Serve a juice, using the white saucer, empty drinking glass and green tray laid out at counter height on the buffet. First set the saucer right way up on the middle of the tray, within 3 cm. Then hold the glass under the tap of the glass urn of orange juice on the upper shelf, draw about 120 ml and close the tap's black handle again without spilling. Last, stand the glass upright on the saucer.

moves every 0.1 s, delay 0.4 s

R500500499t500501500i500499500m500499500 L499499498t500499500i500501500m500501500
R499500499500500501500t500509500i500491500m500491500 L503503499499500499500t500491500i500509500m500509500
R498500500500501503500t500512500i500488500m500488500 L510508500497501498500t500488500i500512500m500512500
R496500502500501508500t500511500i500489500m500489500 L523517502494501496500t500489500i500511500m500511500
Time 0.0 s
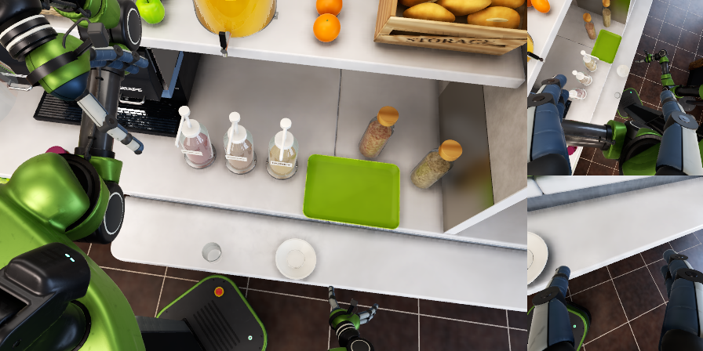C567 R568821275541571557588484456126t500425646i512574647m488574647e479763215 L447621332553584506513500401126t500575645i512426647m488426647e419645394

R493502504500502513500t500510499i500490499m500490499 L538527504491502493500i500502500m500502500
R490503507500503517500t500511500i500489500m500489500 L551536504487503491500t500491501i500506501m500506501
R486505510500504520500t500511500i500489500m500489500 L559541503485503489500t500497500i500504500m500504500
R482507512500504522500t500512500i500488500m500488500 L562543501484502489500t500498500i500504500m500504500
R479508513500504522500t500511500i500489500m500489500 L561543498483501489500t500499500
R477508513500504523500t500511500i500489500m500489500 L560544495483501489500t500486501i500509501m500509501
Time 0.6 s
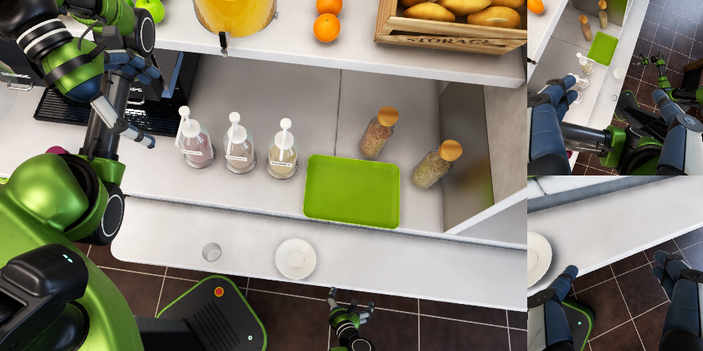C567 R567821275537574557589490455104t500439646i512560647m488560647e480762215 L452625333556583502512494401107t500563646i512438647m488438647e427652394

R476509514500504523500t500511500i500488500m500488500 L560544492483500490500t500501500i500499500m500499500
R476509515500504523500t500512500i500488500m500488500 L560545490483500490500t500494500i500506500m500506500
R476508516500504522500t500512500i500488500m500488500 L560546488483499490500t500507499i500497499m500497499
R476507516500504522500t500512500i500488500m500488500 L559547486482498490500i500498499m500498499
R476506516500504523500t500509500i500492500m500492500 L558548483482496491500
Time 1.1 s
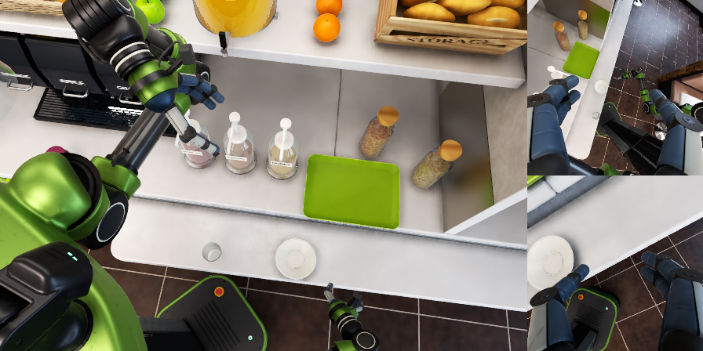C567 R560824280518582555586514450071t500455646i512543647m488543647e484762217 L477641334567572483506472404096t500556646i512443647m488443647e450686387

R475504516500504523500t500509497i500493498m500493498 L556549481482495491500
R476503515500504523500t500504500i500496500m500496500 L554550478483494491500
R475502514500504522500t500507498i500494499m500494499 L552552477484492491500
R476501514500504522500t500515495i500488497m500488497 L549554475485490492500
R478500513499504522500t500502500i500498500m500498500 L546556474486489492500
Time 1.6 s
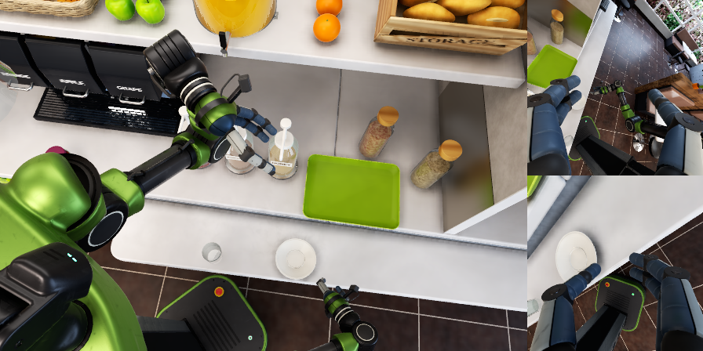C567 R551828286496584554575538446037t500472646i512527647m488527647e488762218 L500658329575557468502449414097t500558646i512444647m488444647e459721365

R480500512499504521500t500508498i500493498m500493498 L543558473488487493500
R484501509499504518500t500492503i500505502m500505502 L539561472490486494500
R488502506500503514500 L533564471492484495500
R493501503500502509500 L526567470495483496500
R496501501 L519569469497482497500
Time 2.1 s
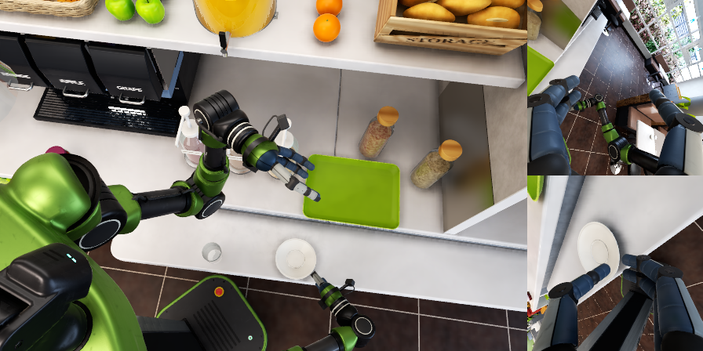C567 R541829292474580554557558442014t500486642i512516645m488516645e492761221 L521678320584541465503432427098t500558646i512443647m488443647e451748335

Rt500499501 L510570469501482498500
L501571469503483498500
L492571470506484499500
L484570471508485500500
L477569472509487502500
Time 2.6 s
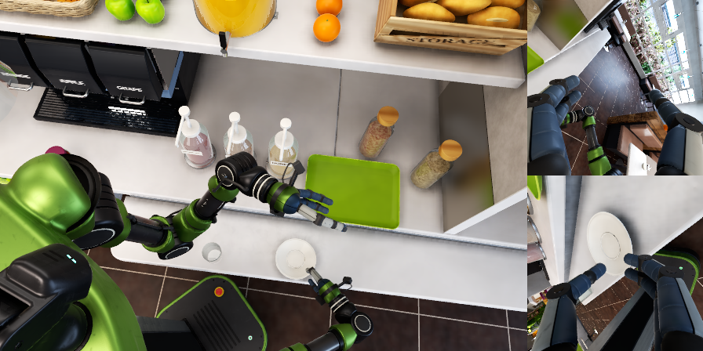C567 R537829295462574555543567439025t500478645i512521646m488521646e495761222 L535702309592533478512424437098t500558646i512443647m488443647e427761310

L470567473511488502500
L464565476512490503500
L458563478513492503500
L454560482514493503500
L450558486515495503500
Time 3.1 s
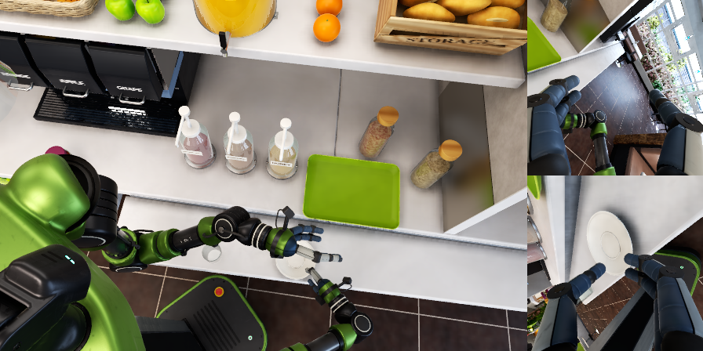C567 R537829295462574555543567439026t500478646i512521647m488521647e495761222 L533729298595533501525428435098t500558646i512443647m488443647e399762301

L447556490515496503500
L445555494515498503500
L443554499515499504500
L442552504515500504500
L442550509514501505500
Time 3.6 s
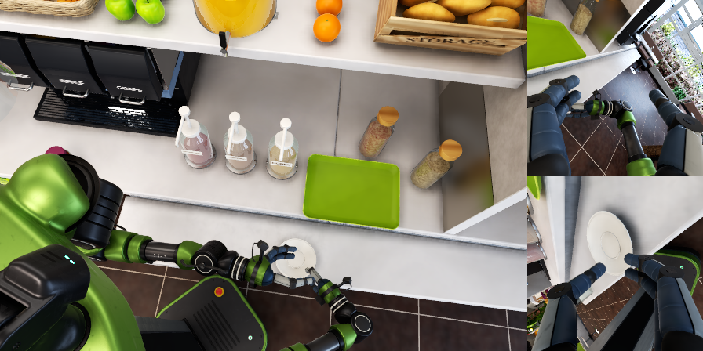C567 R537829295462574555543567439026t500478646i512521647m488521647e495761222 L518754291592535517536441428098t500558646i512443647m488443647e376755309

L442549513514501506500
L443547517513502506500
L443547521513503507500
L444546525513503508500
L444545529512503508500
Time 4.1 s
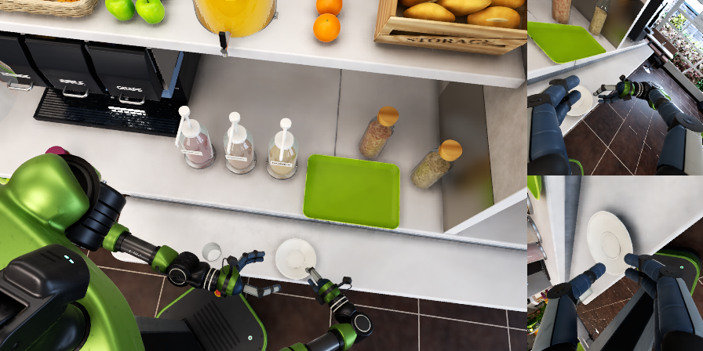C567 R537829295462574555543567439026t500478646i512521647m488521647e495761222 L496775290590535526540458418098t500558646i512443647m488443647e362746325

L445543532512503509500e493472536
L446542535511503510500
L447540536511503511500
L448539537510503512500
L454533533509503511500
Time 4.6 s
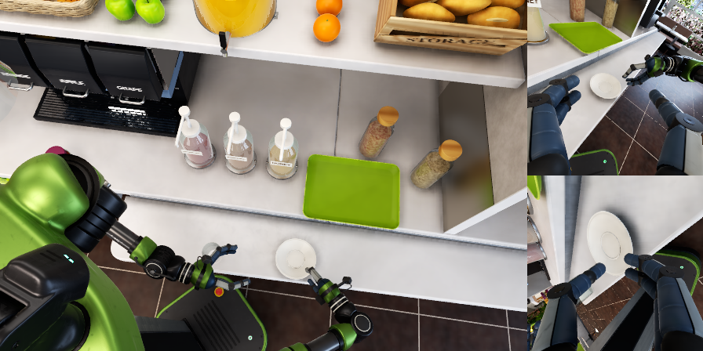C567 R537829295462574555543567439026t500478646i512521647m488521647e495761222 L475793298588538529539477411098t500558646i512443647m488443647e356735340

L463525526506503510500
L476516517504502507500
hold
hold
L498501500
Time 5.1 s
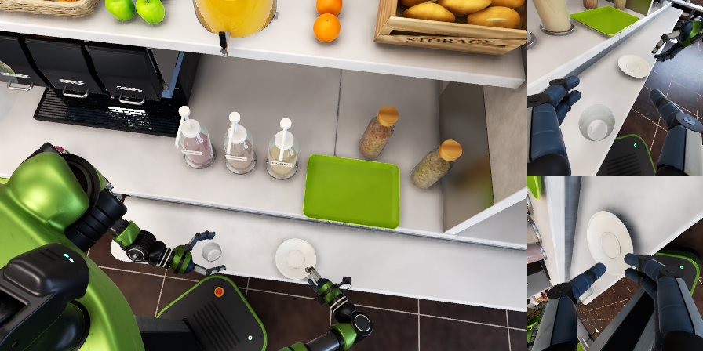C567 R537829295462574555543567439026t500478646i512521647m488521647e495760222 L454809312583546531537495407098t500558646i512443647m488443647e353724351

hold
hold
hold
hold
hold
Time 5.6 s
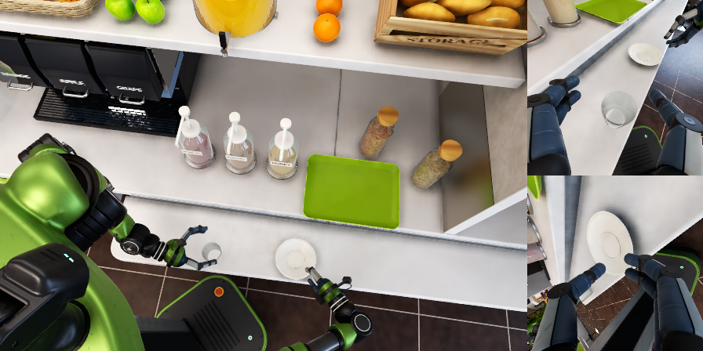C567 R537829295462574555543567439026t500478646i512521647m488521647e495760222 L448813317581550531536500407098t500558646i512443647m488443647e354721355

R499499498 L500499497
hold
hold
L499499498
hold
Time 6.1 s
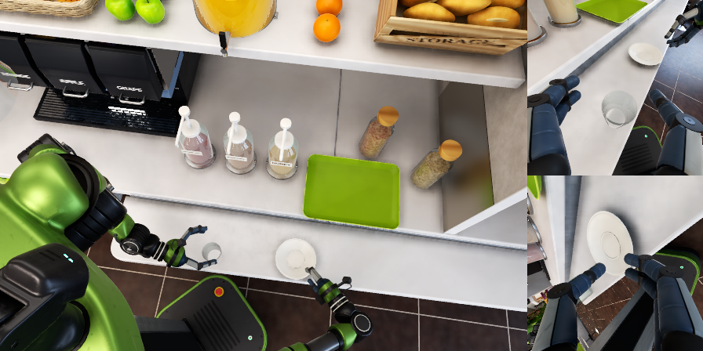C567 R537829295462574555543567439026t500478646i512521647m488521647e495760222 L448813317581550531536500407098t500558646i512443647m488443647e354721355

hold
hold
R500500499 L500501499
R500505499e501506500 L500506499e499507498
R500514499e501515500 L500514499e499515498
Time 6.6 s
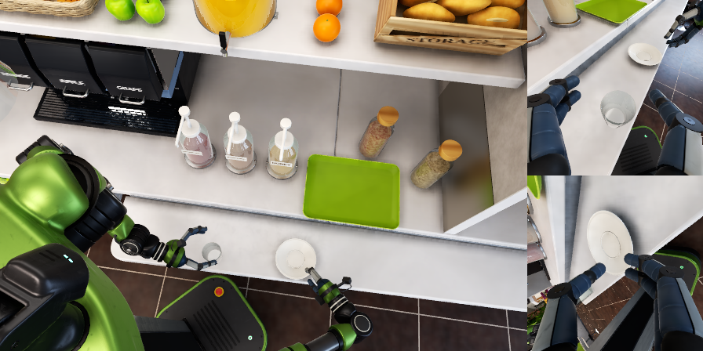C567 R536829295462574555543567439026t500478646i512521647m488521647e495761222 L448813316581550531536500407098t500558646i512443647m488443647e353722354

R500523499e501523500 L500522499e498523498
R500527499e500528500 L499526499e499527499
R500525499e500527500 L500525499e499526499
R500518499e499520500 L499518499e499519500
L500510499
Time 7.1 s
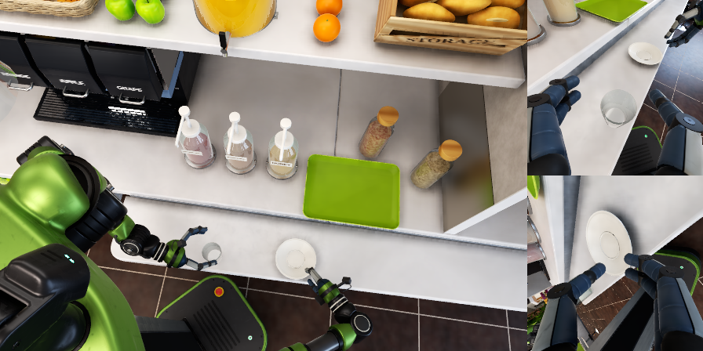C567 R536831295462574555543567439026t500478646i512521647m488521647e495762222 L448814316581550531536500407098t500558646i512443647m488443647e353723354

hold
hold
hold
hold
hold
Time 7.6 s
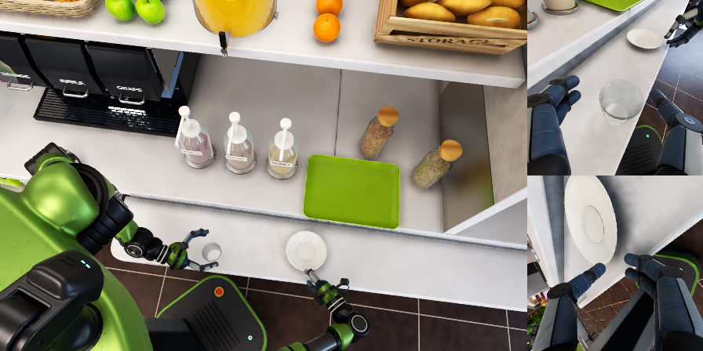C567 R537839295462574555543567439026t500478646i512521647m488521647e495771222 L448823317581550531536500407098t500558646i512443647m488443647e352732354

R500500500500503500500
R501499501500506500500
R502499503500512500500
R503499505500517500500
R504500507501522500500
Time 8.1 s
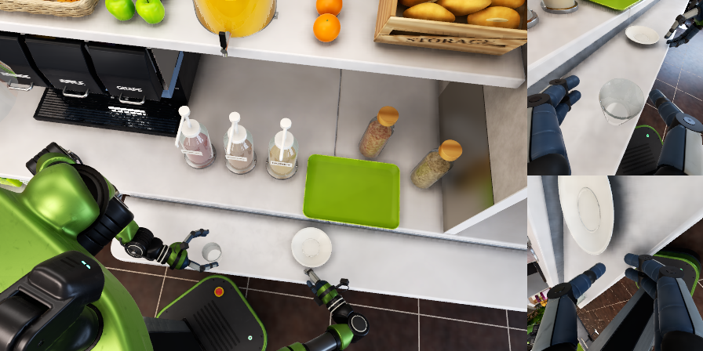C567 R536840295462574555543567439026t500478646i512521647m488521647e495771222 L448823317581550531536500407098t500558646i512443647m488443647e353732354

R504500508501524500500
R504499508501525500500
R504499508500524500500
R504499506500520500500
R503499503500515500500
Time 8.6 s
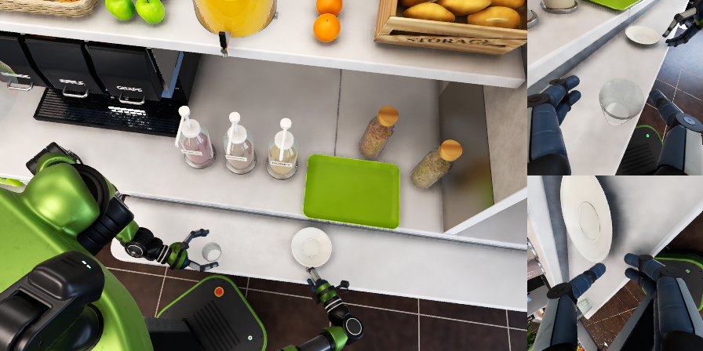C567 R538840297471575560533567433026t500478646i512521647m488521647e489772220 L448823317581550531536500407098t500558646i512443647m488443647e353732354

R502499501
hold
hold
hold
hold
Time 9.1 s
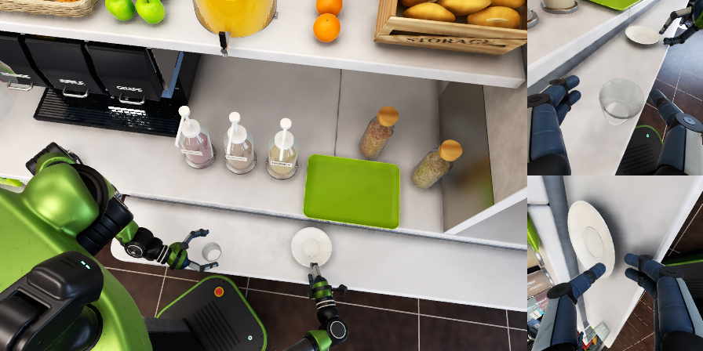C567 R540839300489575566512567426026t500478646i512521647m488521647e479773215 L448823316581550531536500407098t500558646i512443647m488443647e353732354

R501501500
R502502501
R504503502
R505503503
R505504503
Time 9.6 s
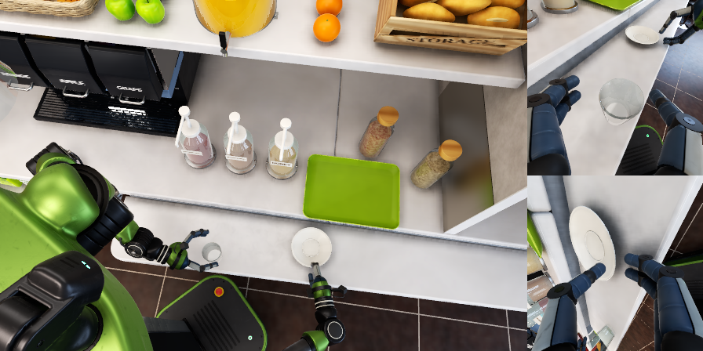C567 R540839300491574566509567426026t500478646i512521647m488521647e477773214 L448823317581550531536500407098t500558646i512443647m488443647e353732354

R505504503
R504506502
R503506501
R501507500
R500507499
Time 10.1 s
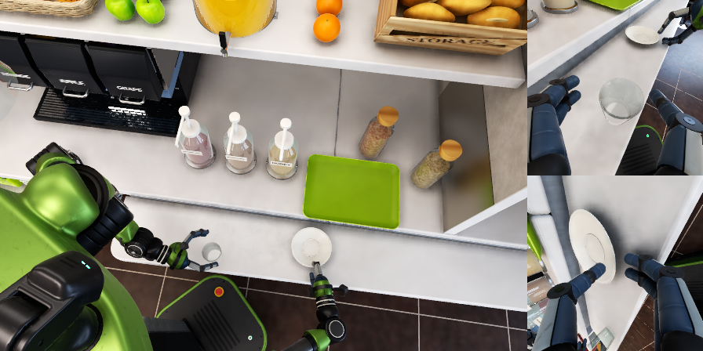C567 R541840301491574566509567426026t500478646i512521647m488521647e479773215 L448823317581550531536500407098t500558646i512443647m488443647e353732354

R500499499
hold
hold
Ri500502501
hold
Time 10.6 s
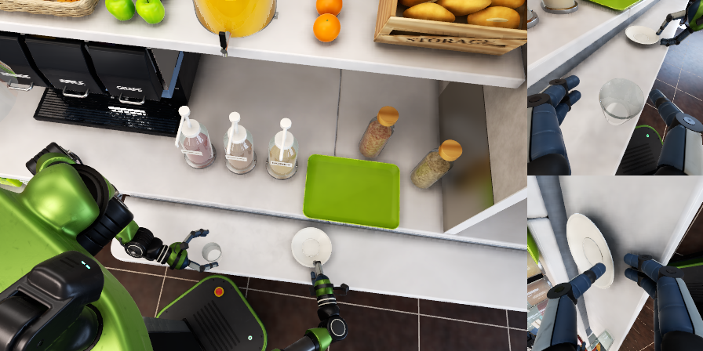C567 R543842302491574566509567426025t500478646i512520646m488520646e482773217 L448823316581550531536500407098t500558646i512443647m488443647e353732354

hold
R499499503
R499499507
R498499513i500501500
R498499516
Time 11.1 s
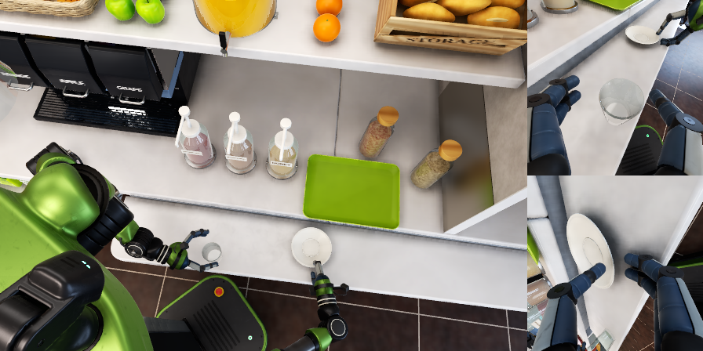C567 R543842302491574566509567426026t500478646i512521647m488521646e481773216 L448823317581550531536500407098t500558646i512443647m488443647e353732354

R498500517
R498500516i500500499
R498500512i500499500
R499499508
R499499504
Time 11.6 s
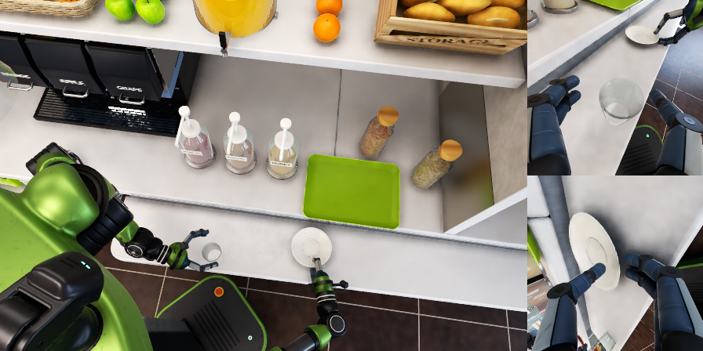C567 R542842305491574566509567426026t500478646i512522647m488521647e482773217 L448823316581550531536500407098t500558646i512443647m488443647e353732354

hold
hold
hold
Rt500509500i500502500m500491500
Rt500521495m500481493
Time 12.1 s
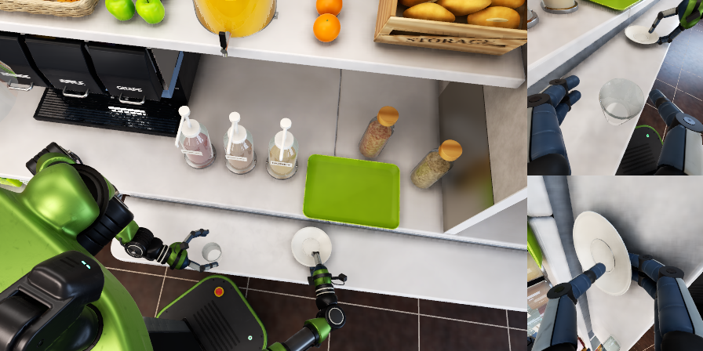C567 R542842310491575566509567426027t500478646i512521647m488522647e484773219 L448823317581550531536500407098t500558646i512443647m488443647e353732354

Rt500522494i500485497m500481493
Rt500520493i500481493m500481492
Rt500516492i500481492m500482490
Rt500522488i500482491
Rt500523485i500482491
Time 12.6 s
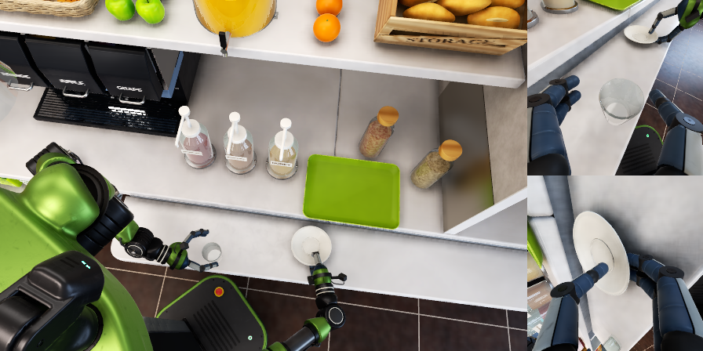C567 R542842310491574566509567426016t500486645i512522647m488516646e484773219 L448823317581550531536500407098t500558646i512443647m488443647e353732354

R500500499500501500500i500482490
hold
hold
hold
R500498498503500500500 L501501497
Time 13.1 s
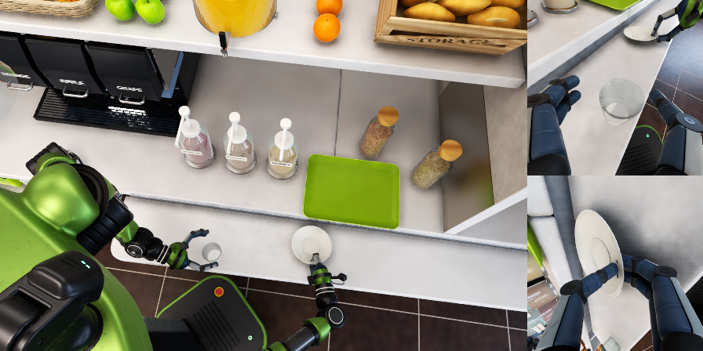C567 R541842310491574566510567426000t500497642i512511644m488509643e484773219 L448823317581550531536500407098t500558646i512443647m488443647e353732354

R500497497506500500500 L502503495
R500496495511500501500 L504507493
R500494493516500502500 L505509492
R500492490521500502500 L504511493
R499489488523500503500 L503512495
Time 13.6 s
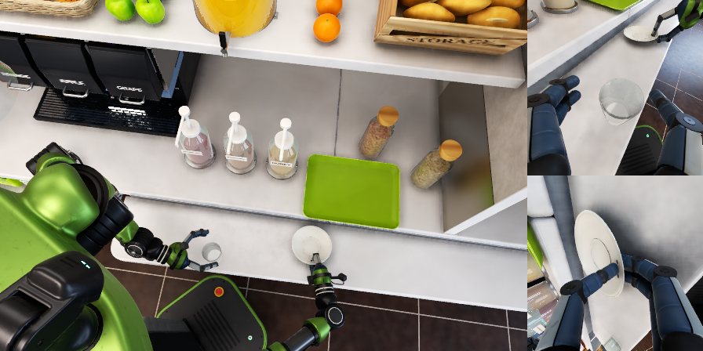C567 R541842311492574567509567427000t500497642i512510644m488510643e484773219 L448823316581550531536500407098t500558646i512443647m488443647e353732354

R499485487524501503500 L501512497
R499480486523501503500 L501512498
R500470489520501502500 L500512498
R500460492516500501500 L499512498
R499450495512500501500 L499512499
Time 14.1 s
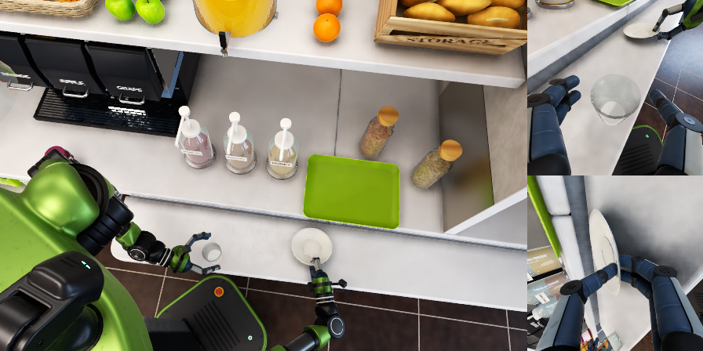C567 R541840308490559580508581442000t500497642i512510643m488509643e486772219 L450827314581550531536500407098t500558646i512443647m488443647e353735350

R499444496509500501500 L499512499
R499449497507500501500 L499511499
R499459498 L500509499
R499475499
R500487499 L500503499
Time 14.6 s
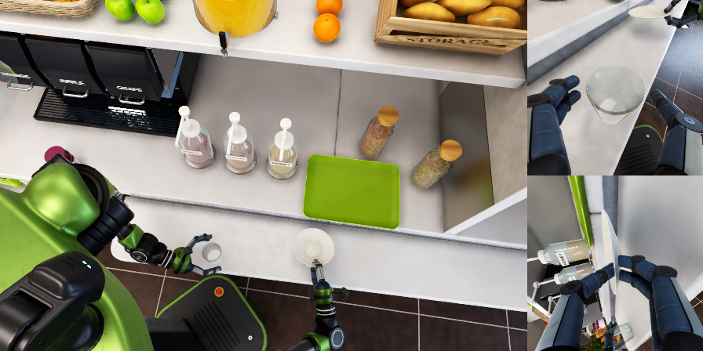C567 R541828305489537592505593463000t500497642i512510643m488509643e485772218 L450832314581550531536500407098t500558646i512443647m488443647e354738348

R500495499502500500500 L500501499
hold
hold
hold
R501497503501501500500 Lt500497500i500504500m500504500
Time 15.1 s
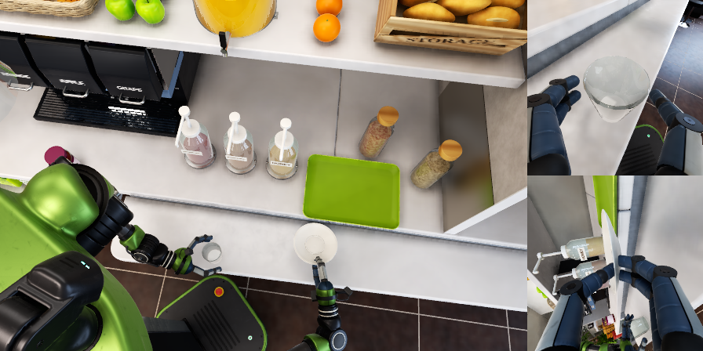C567 R541813305489532594504595468000t500497642i512510643m488509643e478773215 L450835314581550531536500407098t500558646i512443647m488443647e356740348

R505496509501502500500 Lt500496500i500505500m500505500
R512495521500504500500 Li500505500m500505500
R519497532500507500500 Lt500496500i500505500m500505500
R528499544499509500500 Lt500496500i500505500m500505500
R534501552499511500500 Li500505500m500505500
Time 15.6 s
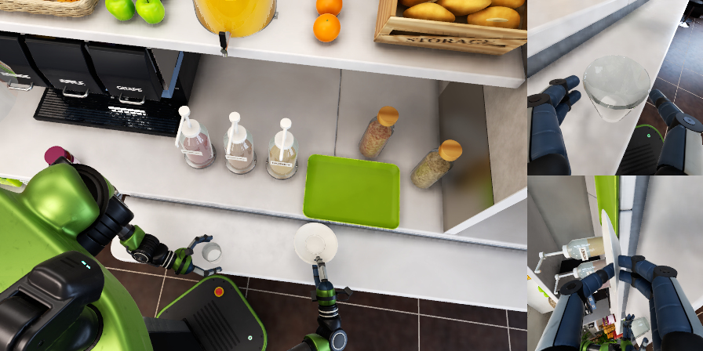C567 R541813305489531595504595469000t500497642i512510643m488509643e478773215 L450835314581550531536500407097t500558646i512444647m488444647e356740348

R538501557499512500500 Lt500496500i500505500m500505500
R539500560499513500500 Lt500496500i500505500m500505500
R539498561499514500500 Lt500496500i500505500m500505500
R539496562499515500500 Lt500496500i500505500m500505500
R537495561499515500500 Lt500496500i500505500m500505500
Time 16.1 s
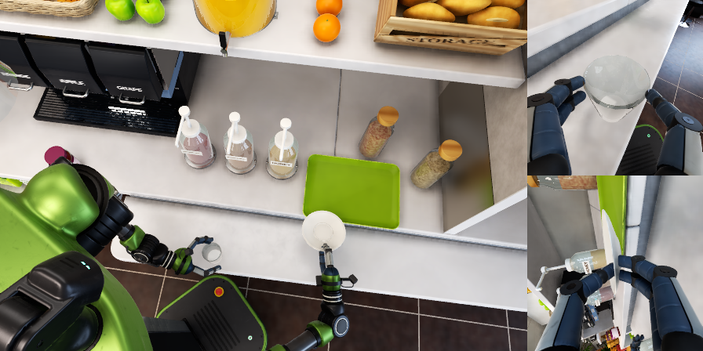C567 R549812318497531595501595469000t500497642i512510643m488509643e485772219 L450835314581550531536500407084t500552646i512451647m488451647e356740348

R535495559499515500500 Lt500496500i500505500m500505500
R528500551498513501500 Lt500496500i500505500m500505500
R521507541496510501500 Lt500496500i500505500m500505500
R513515526493507502500 Lt500495500i500505500m500505500
R507520514491504502500 Lt500495500i500505500m500505500
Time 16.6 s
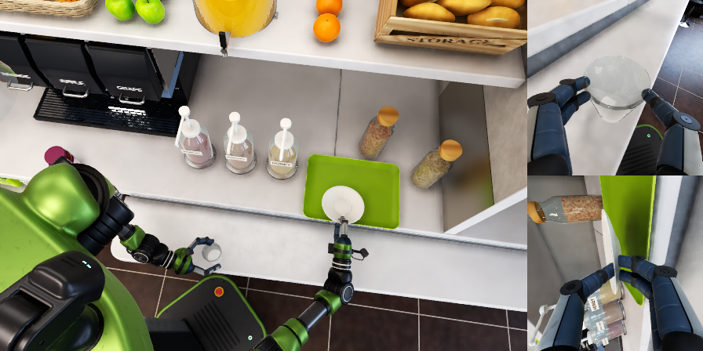C567 R565812342514532594495595468000t500497642i512510643m488509643e499768234 L450835314581550531536500407071t500547646i512458647m488458647e356740348

R503520505489502503500 Lt500495500i500505500m500501500
R501516502488501503500 Lt500495500i500505500m500499500
R500511501485500504500 L499496498t500499500i500501500m500501500
R500508501482500505500 L499492498t500488498i500509499m500510499
R500506501481500506500 L499485498t500477494i500518496m500519496
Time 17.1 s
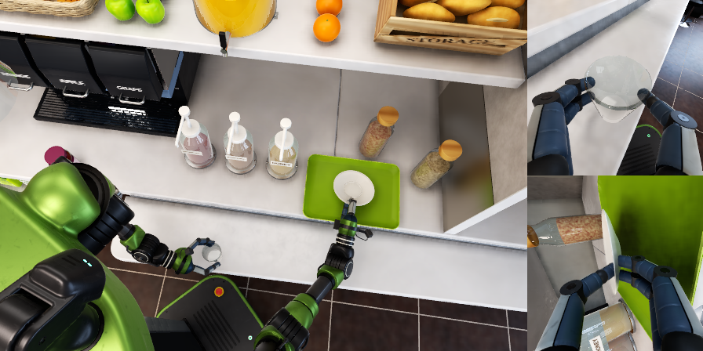C567 R573816357525539589489592463000t500497642i512510643m488509643e509760249 L450835314581550531536500407059t500540646i512465647m488464647e356740348

R501504501481500506500 L500480498t500469490i500524493m500525494
R501502500485500504500 L500479499i500524493
R502500499489501503500 L500481499t500470491i500526493m500527493
L500487498t500471491
hold
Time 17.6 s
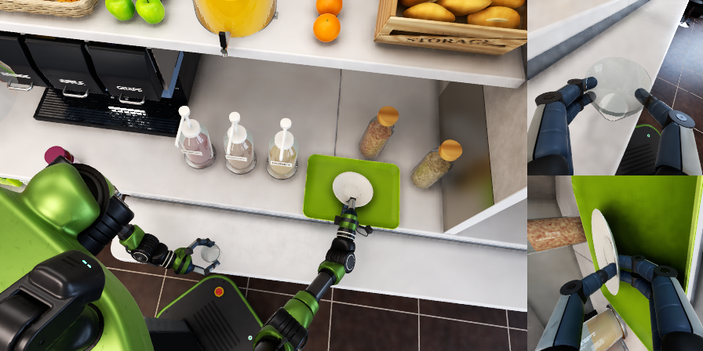C567 R573821358523557579484582445000t500497642i512510643m488509643e508761248 L450833314581550531536500407053t500536645i512467647m488466647e355739348

L500496498
R500500499499500500500
hold
R500499499
hold
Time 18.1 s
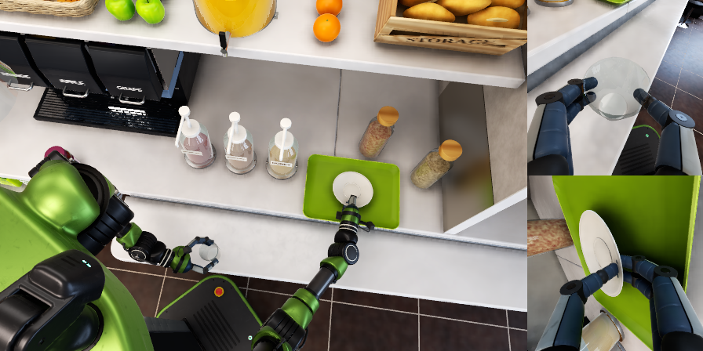C567 R574822358520569570481573434000t500497642i512510643m488510643e507762248 L450827314581551531536500407051t500535645i512468647m488466647e353736350

hold
hold
Rt500516490i500486493m500486493 L506500495500499500500
Rt500506497i500495498m500495498 L516500490500497500500
Rt500499500i500501500m500501500 L532500481500494500500
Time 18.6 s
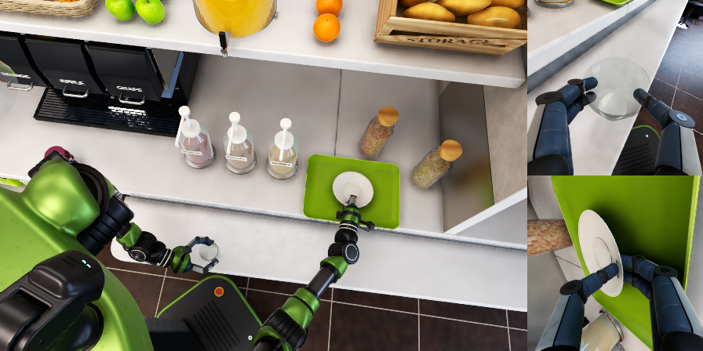C567 R574822358520569569481572434000t500497642i512510643m488510643e507762248 L450827314581550531536500407051t500535645i512468647m488466647e353736350

Rt500498500i500502500m500502500 L546501474500491501500e517535471
R500498498499500500500t500497500i500503500m500502500 L558502469500490501500e519542457
Rt500496500i500503500m500503500 L563502468500491501500
R499497497499500501500t500487502i500508501m500508501 L559501477499494501500
R499497497498500501500t500486503i500508502m500511502 L551499489
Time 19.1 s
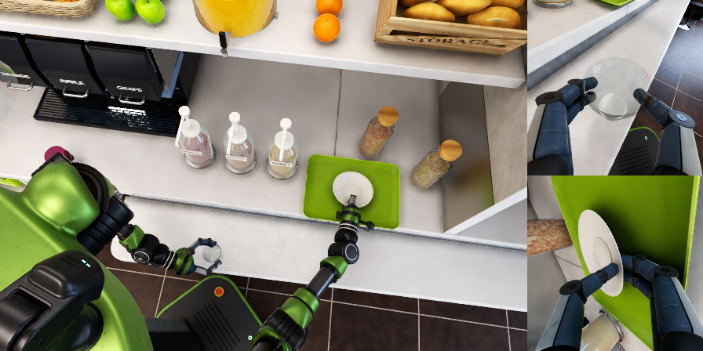C567 R574822358520569569481572433000t500497642i512512644m488511643e507762248 L454827312580550533538500408051t500535645i512468647m488466647e355739348

R497497494496499501500i500507502m500512503 L541493504499500501500
R496496489494500502500t500494502i500505502 L531486515499502501500
R494491484491500502500t500497501i500503501m500504501 L524477523499503501500
R494485481489500503500i500501501m500500501 L519470528499504501500
R495473480490500503500i500498500m500497500 L517459532500504501500
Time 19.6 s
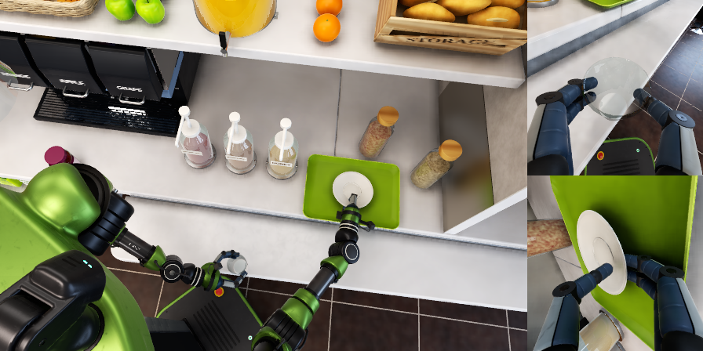C567 R574822358520570568480571432017t500485643i512519645m488519645e506762248 L476828303575551541548500412051t500535645i512468647m488466647e361754329

R495464479492500502500t500499500i500496500m500495500 L515452536500504501500
R492453482495498498500i500497500m500495500 L514445538500504501500
R486446487498493493500 L513440539500503501500
R476441496500489488500m500498500 L512437539500503501500
R468438505501485486500 L510436539500503501500
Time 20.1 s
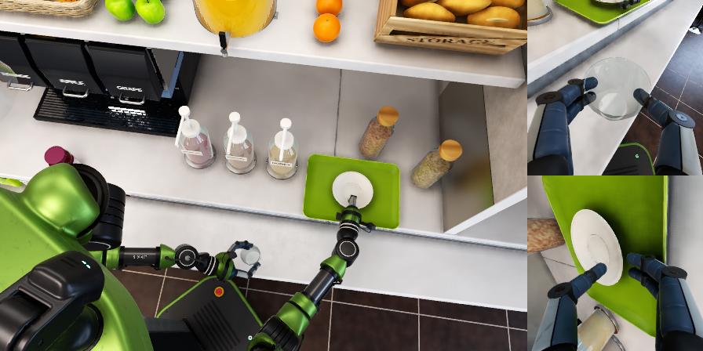C567 R571818353517578560479563425028t500479645i512524647m488526647e503765243 L486820311576553538545499411051t500535645i512468647m488466647e358756296

R461438513501484485500 L509436539500504501500
R459438517501484485500 L508436539500504501500
R457439520501484485500 L506436539500504501500
R457439521502485485500 L505436540500504501500
R457438522502486486500 L503437542
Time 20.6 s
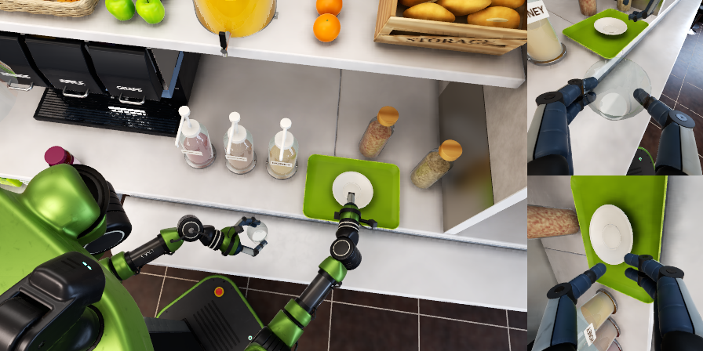C567 R566798349519578559492561422025t500479645i512521647m488521647e497768237 L492798326577554534541500409051t500535645i512468647m488466647e370759275

R457439522502486486500 L501439545
R457439523502486487500 L498441547
R457440523502486487500 L496443549501499500500
R457439523502487487500 L493446551501497500500
R457440523502487487500 L491448553501494500500
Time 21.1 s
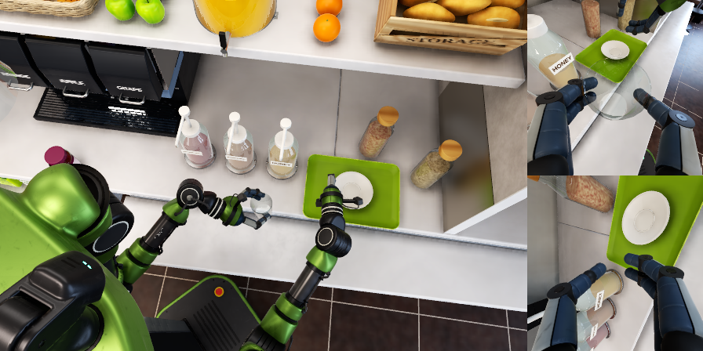C567 R550775357522573565520561424025t500479645i512521647m488521647e494768239 L495773342578555530536500407051t500535645i512468647m488466647e391767279

R457439523502487487500 L488450555500490500500
R457440523502487487500 L486452555500487500500
R456440522502487487500 L483455556500484500500
R456440522502487487500 L481457556501481500500
R456440522502487486500 L478461556501478500500
